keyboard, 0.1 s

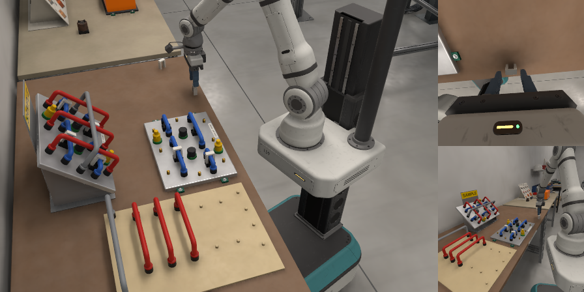R -97 923 1489, 0 100 0, -29 0 96, 41. Base. Camera 978, 0 64 77, 100 0 0

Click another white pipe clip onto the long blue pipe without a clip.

> f3 k1 e1
